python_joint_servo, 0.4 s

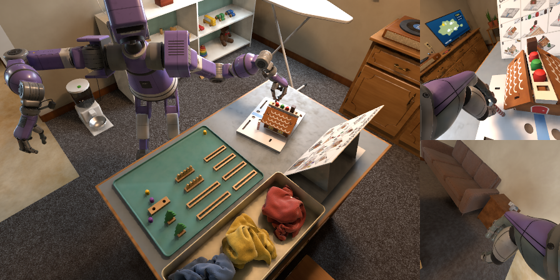R joints 140 86 -105 127 -119 79 -112, 458 -367 1002, 0 0 -100, 90 -43 0, 34, tips 15 22 125, 24 71 126, 6 71 125, -10 40 66. L joints -9 29 90 108 38 -92 29, 77 680 913, 14 -6 -99, -5 -100 5, 3, tips 15 -36 124, 24 -54 126, 6 -53 125, -10 -43 56. Torso joints 399. Base. Camera 1143 317 1816, -65 1 -76, 1 100 -1
right.servo_j([2.449, 1.502, -1.832, 2.212, -2.073, 1.385, -1.955])
right.gripper.move(0.034)
right.move_thumb(0.015, 0.022, 0.125)
right.move_index(0.024, 0.071, 0.126)
right.move_middle(0.006, 0.071, 0.125)
right.move_ring(-0.010, 0.040, 0.066)
left.servo_j([-0.154, 0.507, 1.579, 1.883, 0.667, -1.605, 0.511])
left.gripper.move(0.003)
left.move_thumb(0.015, -0.036, 0.124)
left.move_index(0.024, -0.054, 0.126)
left.move_middle(0.006, -0.053, 0.125)
left.move_ring(-0.010, -0.043, 0.056)
torso.move(0.399)
base.move(0.000, 0.000, 0.000)

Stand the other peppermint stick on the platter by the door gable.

left.servo_j([-0.152, 0.502, 1.574, 1.881, 0.664, -1.598, 0.510])
left.gripper.move(0.000)
left.move_thumb(0.018, -0.042, 0.122)
left.move_index(0.023, -0.048, 0.123)
left.move_middle(0.006, -0.052, 0.124)
